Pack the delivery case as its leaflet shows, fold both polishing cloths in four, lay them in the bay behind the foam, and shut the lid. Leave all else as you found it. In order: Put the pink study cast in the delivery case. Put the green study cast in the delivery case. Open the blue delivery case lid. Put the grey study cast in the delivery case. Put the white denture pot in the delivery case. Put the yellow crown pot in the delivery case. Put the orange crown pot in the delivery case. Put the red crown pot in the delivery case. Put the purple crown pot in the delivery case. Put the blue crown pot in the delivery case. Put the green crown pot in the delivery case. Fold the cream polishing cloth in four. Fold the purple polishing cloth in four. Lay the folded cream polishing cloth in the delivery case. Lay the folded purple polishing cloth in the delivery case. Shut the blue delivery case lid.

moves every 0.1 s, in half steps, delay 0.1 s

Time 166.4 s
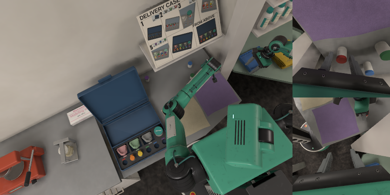C567 R614796411459591488472500596052e706733357 L560834434499593537400500497045e499784343

hold
L499498498500500500496
hold
hold
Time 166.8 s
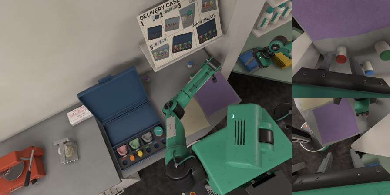C567 R614796411459591488472500596052e706733357 L560834434499593537400500497044e499784343

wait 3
L497498497
hold
L499496496
hold
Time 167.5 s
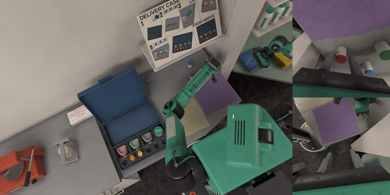C567 R614796411459591488472500596052e706733357 L560834434499593537400500497044e499784343

hold
L499498496500500500496
hold
L499498498502500499496
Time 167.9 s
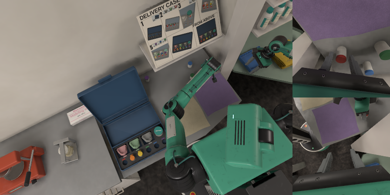C567 R614796411459591488472500596052e706733357 L560834434499593537400500497040e499784343

L499498498
L499498496500500500496
hold
L499498498500500500496
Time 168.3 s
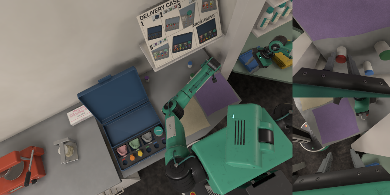C567 R614796411459591488472500596052e706733357 L560834434499593537400500497032e498784343

hold
L499498496500500500496
hold
L499498498500500500496
L499498498500500500505
hold
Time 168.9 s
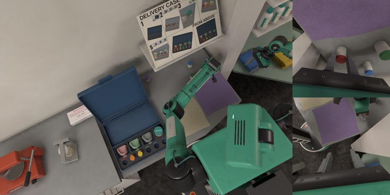C567 R614796411459591488472500596052e706733357 L560834434499593537400500497029e499784343

hold
L499478492509500501500
L499456484517500500500e463502496
L498442465519500500500e451504494
L498436450517500500500
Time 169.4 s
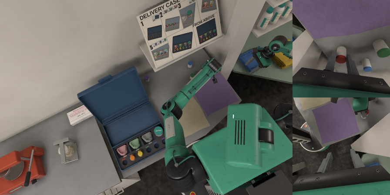C567 R614796411459591488472500596052e706733357 L560829433499590543400500497029e494784343

L499442437513502500500
L499454430509502501500
L490470436503502501500
L483482445498506501500
